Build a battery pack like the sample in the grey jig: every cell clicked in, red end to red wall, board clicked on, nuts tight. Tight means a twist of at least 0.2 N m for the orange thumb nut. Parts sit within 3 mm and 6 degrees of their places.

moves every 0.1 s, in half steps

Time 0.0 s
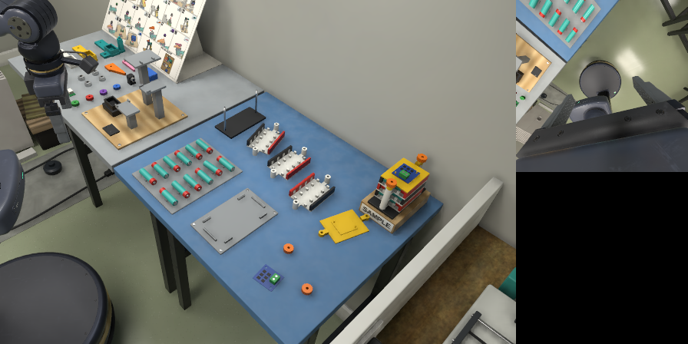C544 R404646434499600500527500404110e321584447

hold
B501498501
B505493502
R501500498 B510487504
B515480507
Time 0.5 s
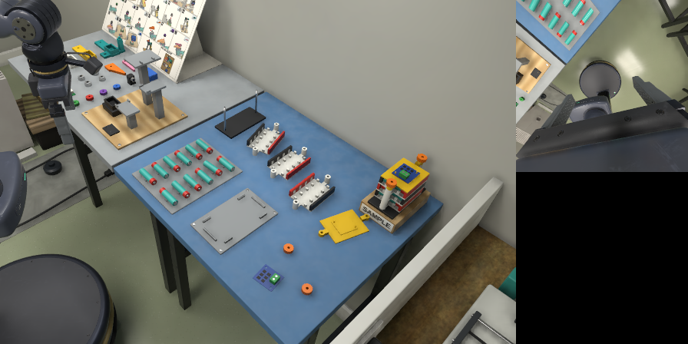C544 R408646433500600500528500404110e323584445

B520473509
B524468510
B528462512
B532458514
B535453516
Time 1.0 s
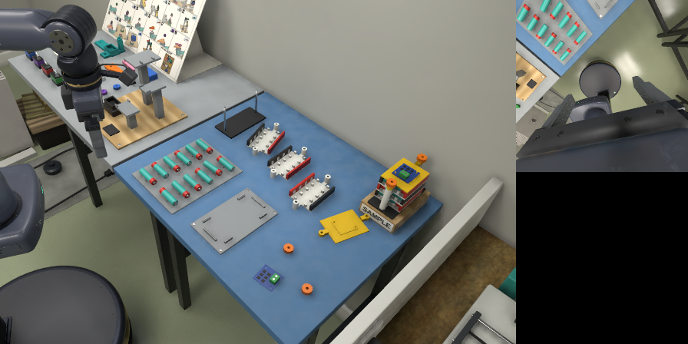C544 R428646422500600500532500405110e341584432

B537450517
B540447518
B542445518
B543443519
B542443519
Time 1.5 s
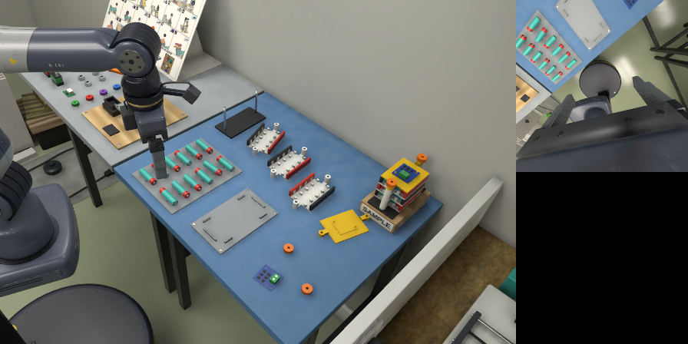C544 R459647409499600500539500408110e371584413

B542444519
B543444519
B540447517
B538449517
B536452516
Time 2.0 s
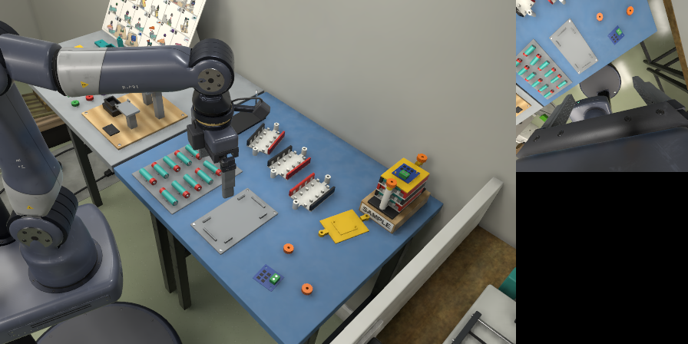C544 R490646398499600500545500411110e403584396

B532458514
B529462513
B524467511
B520473509
B516479507
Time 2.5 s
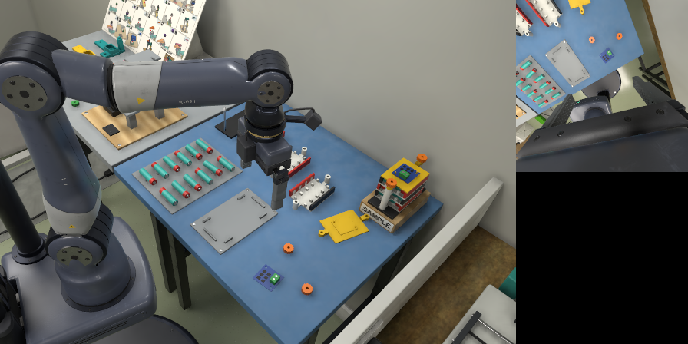C544 R510646392499600500549500413110e424584386

B511485505
B506491503
hold
hold
hold
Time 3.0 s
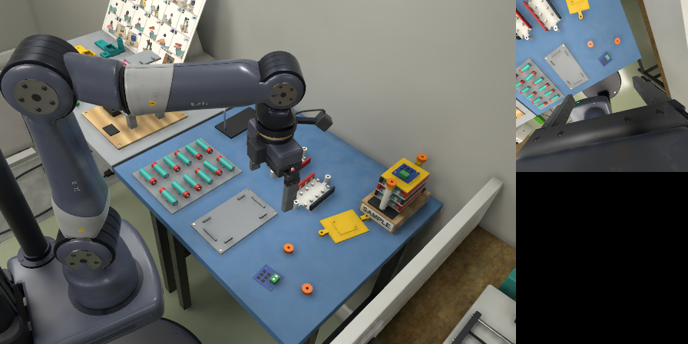C544 R513646391499600500549500413110e429584383

hold
hold
R497504516500500500494
R494510539500498500500
R490520570500496500500
R488526595503494499500
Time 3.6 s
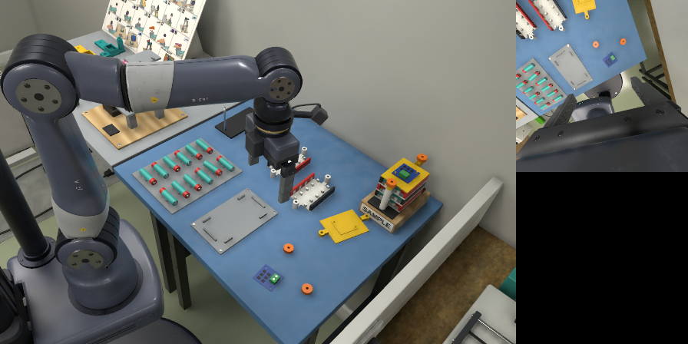C544 R512649400500600499550500414104e429584384

R485530611503494499500
R485532617503494499500
R484532619503494499500
R484532619504492500500
R485532617504492500500
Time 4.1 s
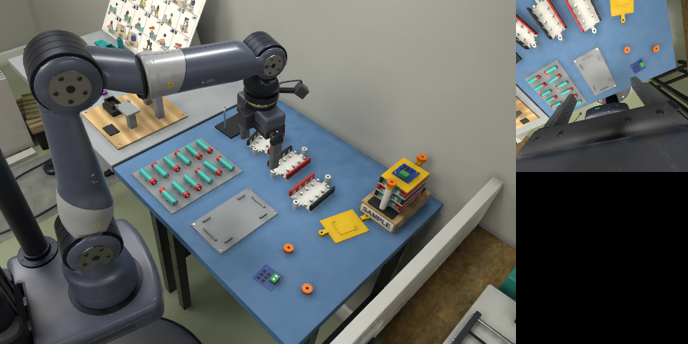C544 R508657431501600501556500417104e435585389

R486532620503494499500
R486532620503494499500
R485532617504494500500
R485532617504494500500
R486532620503492499500
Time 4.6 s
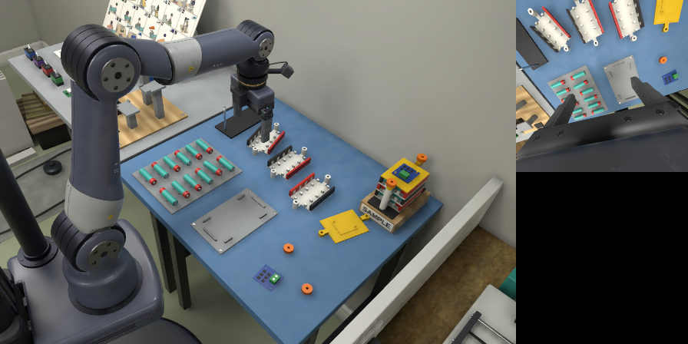C544 R504666463501600502560501420104e444589403

R486532618503492499500
R485532617503494499500
R485532617503494499500
R485530617503494499500
R485530617504494500500
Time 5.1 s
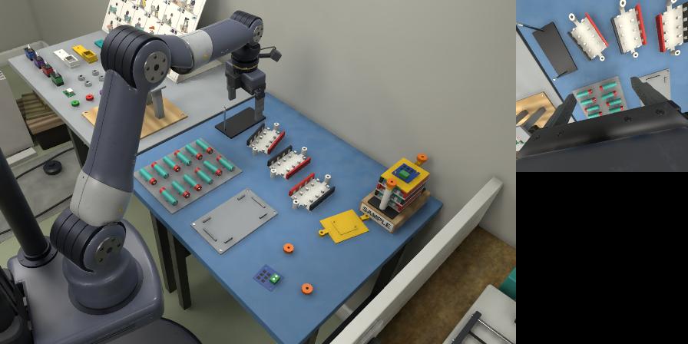C544 R499675495502600503565501424104e452599425

R486532620505492498500
R486532618503492497500
R485532616503494499500
R487538607502494501500
R489546597500494500500
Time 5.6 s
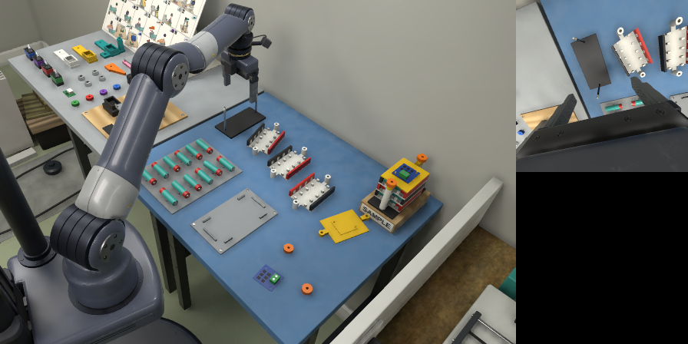C544 R495685527502600504570502428104e456620448

R493546562
R495538526499498502500
R498518504
R500506500500500500500
hold
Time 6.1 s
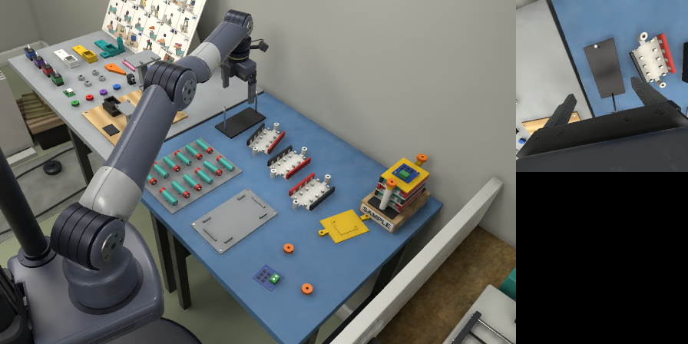C544 R494693536501600503571501430104e458634457

hold
hold
hold
hold
R500496496
R501494494
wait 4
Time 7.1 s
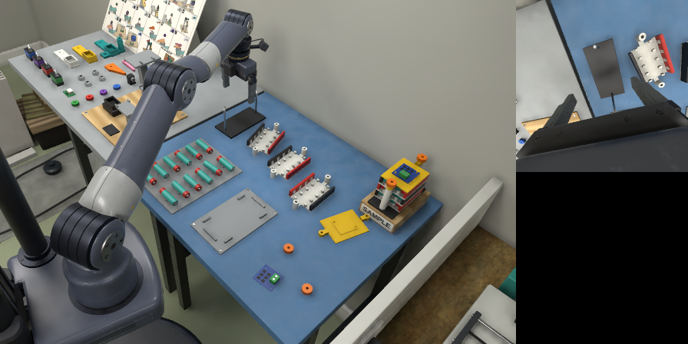C544 R494693536502600503571501430104e458633457

hold
hold
R500514496
R502532494497500501500
R507556494
R509578495497500501500
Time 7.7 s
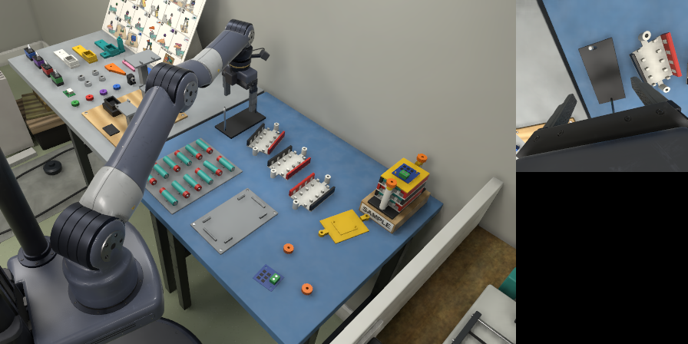C544 R495702535501600501571500430104e458635457

R508584492497500501500
R505584493497500501500
R502562494
R500542496
R499518497
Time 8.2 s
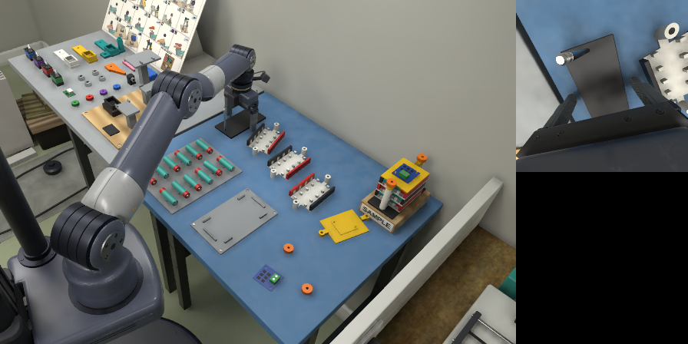C544 R496720534500600500571500430104e460641459

hold
hold
R499498497500500500460
R499498497500500500460
R501498498500500500460
R501496498500500500460
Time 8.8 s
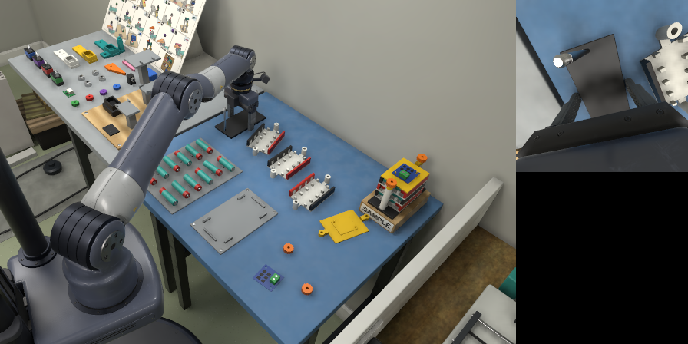C544 R497720534500600500571500430081e460642460

R499498497500500500460
R499498497500500500490
R499498497500500500490
R499498497500500500490
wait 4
R500480496
R498462488
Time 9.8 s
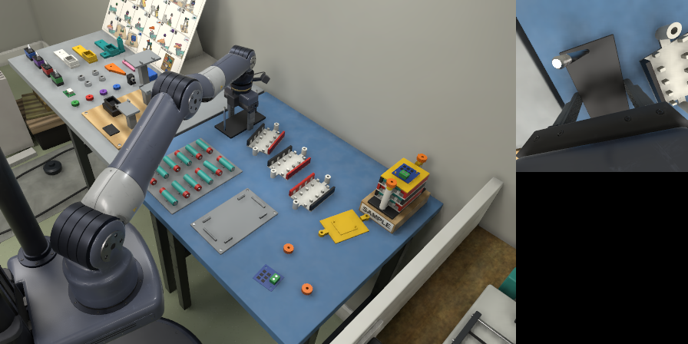C544 R496719534500600499571499430079e460642460

R499444462
R498442429
R499458400
R497484386500502500500
R496498377
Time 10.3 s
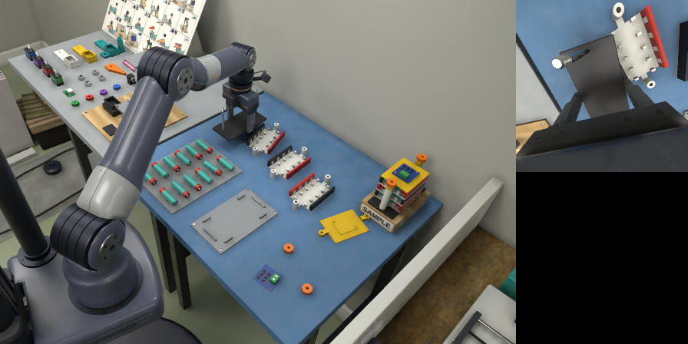C544 R496709515500600500571500429079e458618445

R496500377
R497502375
R494502376499502502500
R495502380
R498502377498502499500
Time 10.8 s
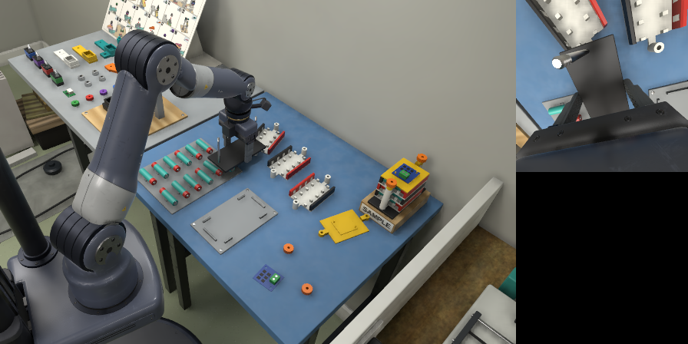C544 R495709482500600501570501429079e455601426

R497502379
R495502378
R498502377500502500500
R498502377
R498506384
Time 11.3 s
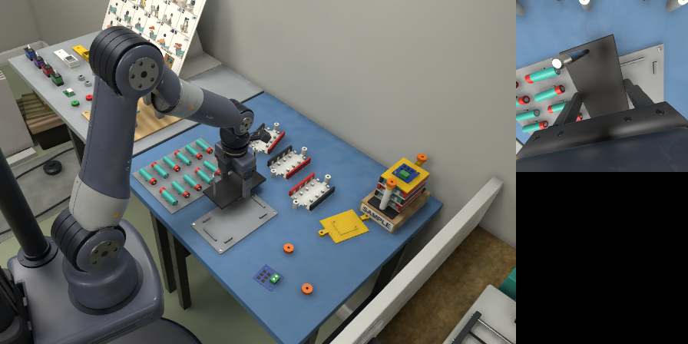C544 R494710449500600501569501428079e450591408

R498508393497502501500
R498514423
R499516456498500499500
R500510480
hold
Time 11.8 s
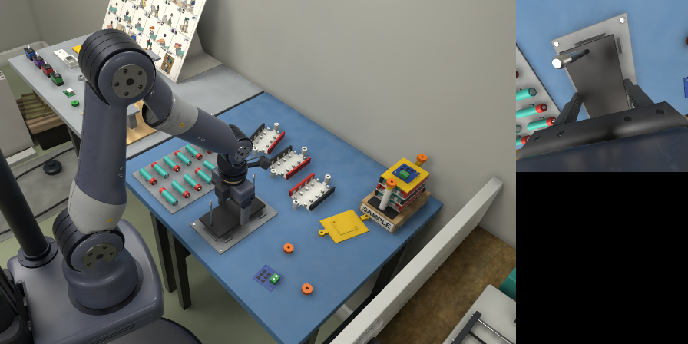C544 R494714432500600500569500427079e449589401

R500500500
hold
hold
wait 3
R500500500
hold
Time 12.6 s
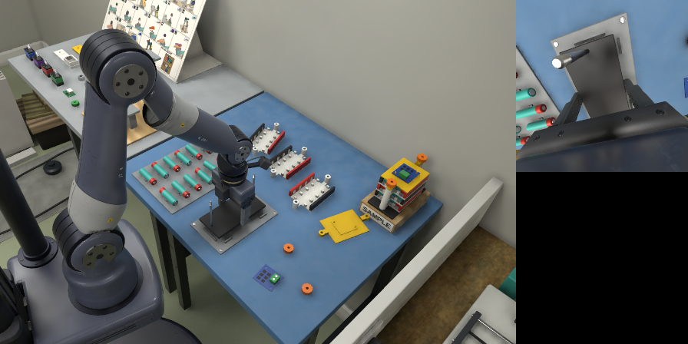C544 R494714432500600500569500427079e450590401

hold
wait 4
R503504497
R507508494
R507512494
R503512497
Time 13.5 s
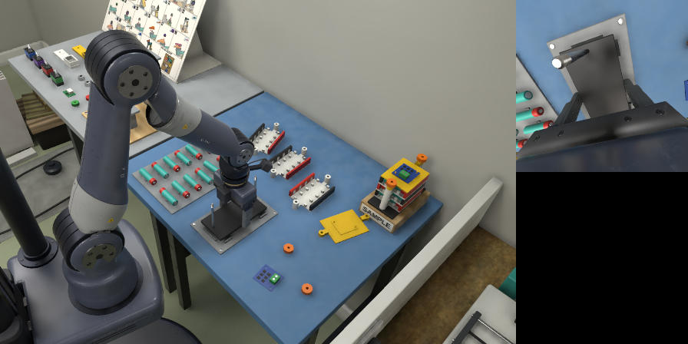C544 R495716431500600500568500427079e452590402

R501512498
R498510499
R498506499
hold
hold
R498502499500500500517
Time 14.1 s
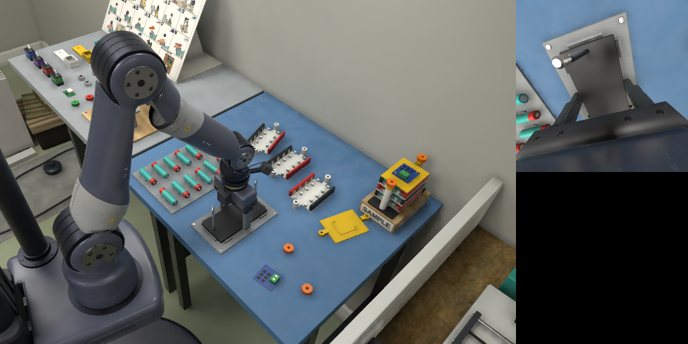C544 R495718431500600500569500427079e453591403

hold
hold
hold
hold
hold
R501492498
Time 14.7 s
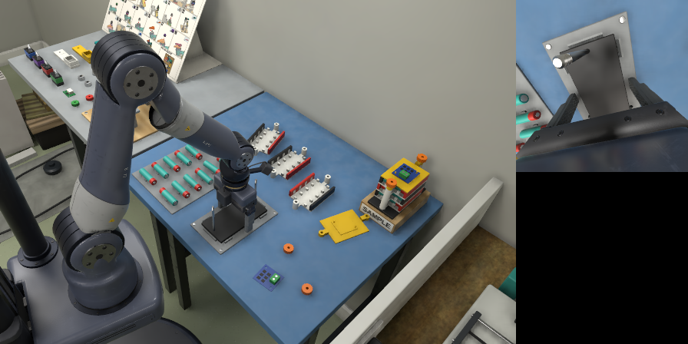C544 R495718431500600500569500427096e453591403

R502476501
R513456516500500500506
R531444544500498500500
R550452571
R563478588500498500500
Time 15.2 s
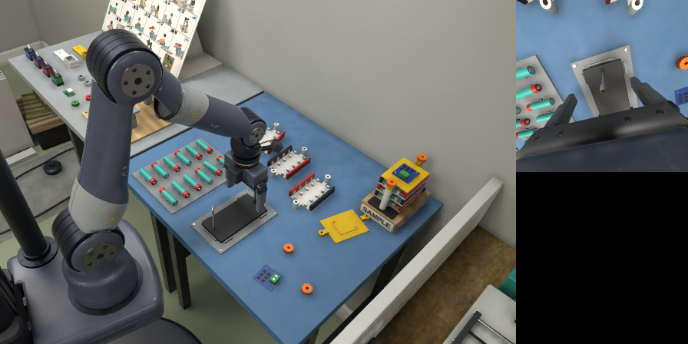C544 R503707443500600500569500428102e452591404

R571496598
R571504598500498500500
R569504597503496499500
R569504597503496499500
R568504594
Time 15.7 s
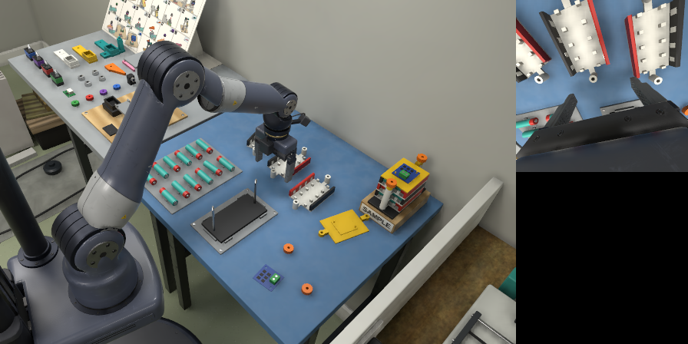C544 R522708470500600499571500430102e466603420

R568504594500498500500
R556502578
R539500551503498499500
R521498527
R509498510
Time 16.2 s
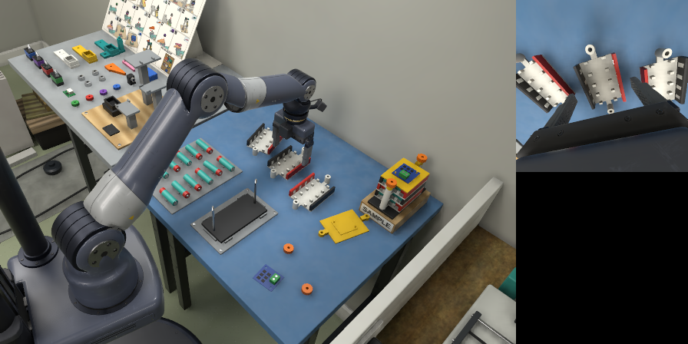C544 R534709485500600500572500431102e476618432

hold
hold
hold
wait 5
R497514497
R497532497
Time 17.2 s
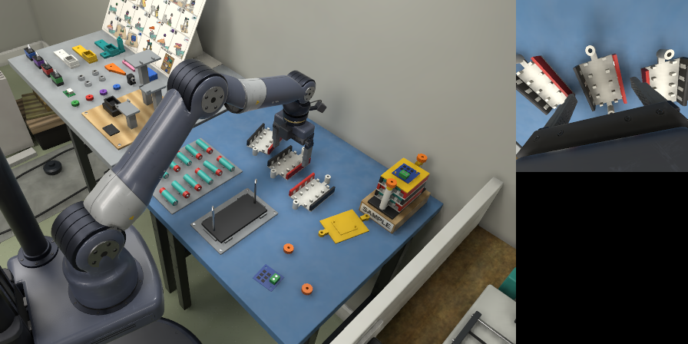C544 R534711485500600500572500431102e476619432

R497542497
R498538495
R500522496
R499506497
hold
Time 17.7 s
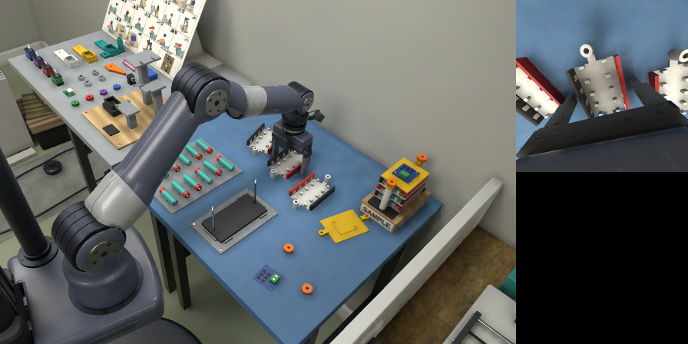C544 R533718485500600500572500431102e478621433

R499498497500500500460
R499498497500500500460
R499498497500500500460
R499498497500500500460
R499498497500500500460
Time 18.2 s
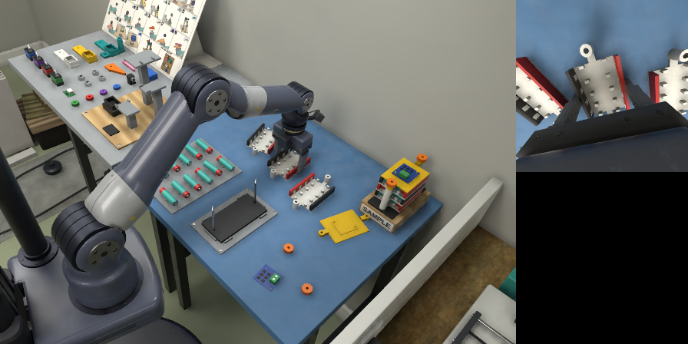C544 R533718485500600500572500431079e478621433

R499498497500500500490
R499498497500500500490
R498498499500500500490
hold
hold
R499498497
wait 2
R499480497
R499456497
R498422495
